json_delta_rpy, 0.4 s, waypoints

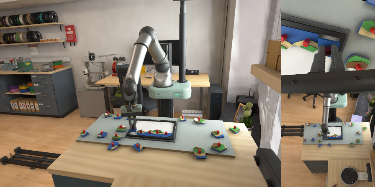R 600 -101 65, 0 0 -100, 30 -95 0, 10. Base. Camera 1441 170 544, -92 -24 -31, -23 97 -6

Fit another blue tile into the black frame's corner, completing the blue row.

{"arm": {"position": {"x": -1.1, "y": -0.1, "z": -2.9}, "rotation": {"roll": 0.0, "pitch": 0.0, "yaw": -0.1}, "grip": 0.00}, "base": {"forward": 0.0, "left": -0.1, "turn_left": 0.0}}
